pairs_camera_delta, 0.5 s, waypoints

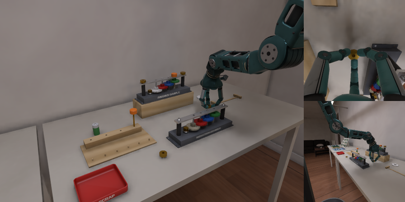R 273 20 951, 3 92 40, 3 40 -92, 19, tips 0 -19 151, 14 8 150, -15 9 150. Base. Camera 1257, -3 -92 -40

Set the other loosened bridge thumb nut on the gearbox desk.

position x=+1 y=+24 z=+10 rotation rx=+0.2 ry=+0.0 rz=+0.1 grip=-15 thumb thumb_x=+0 thumb_y=+27 thumb_z=-17 index index_x=-26 index_y=-20 index_z=-21 middle middle_x=+27 middle_y=-20 middle_z=-22 | base forward=+0 left=+0 turn_left=+0.0
